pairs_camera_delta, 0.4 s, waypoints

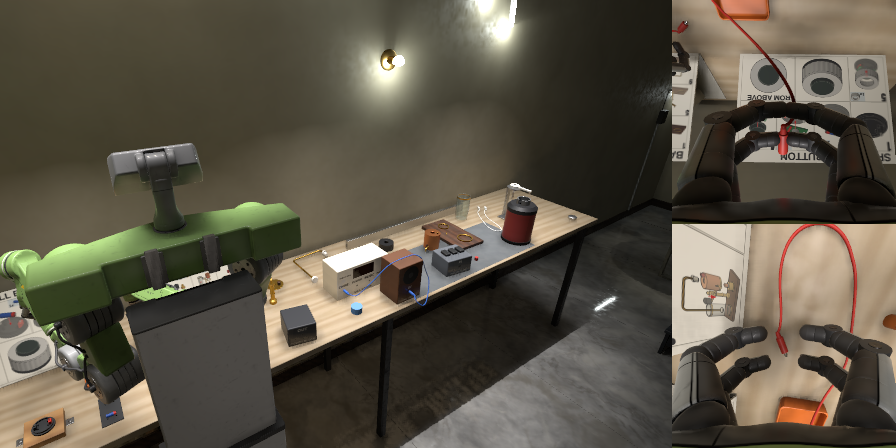R -666 398 1510, 12 83 55, 72 31 -63, 31, tips 18 -23 131, 18 23 131, -18 23 130, -18 -23 131. L -902 273 1288, -21 65 73, -85 24 -47, 0, tips 18 6 129, 18 -4 129, -18 -11 129, -18 10 129. Base. Camera 1085, -1 -89 -45

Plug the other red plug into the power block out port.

R: position x=-5 y=+16 z=+13 rotation rx=-0.1 ry=-9.9 rz=-5.1 grip=-10 thumb thumb_x=+0 thumb_y=+4 thumb_z=-1 index index_x=+0 index_y=-5 index_z=-2 middle middle_x=+0 middle_y=-3 middle_z=-1 ring ring_x=+0 ring_y=+3 ring_z=-1 | L: position x=-1 y=+0 z=+0 rotation rx=-0.8 ry=+0.1 rz=-0.4 grip=+1 thumb thumb_x=+0 thumb_y=-11 thumb_z=-9 index index_x=+0 index_y=+18 index_z=-13 middle middle_x=+0 middle_y=+18 middle_z=-12 ring ring_x=+0 ring_y=-18 ring_z=-12 | base forward=+0 left=+1 turn_left=+0.0
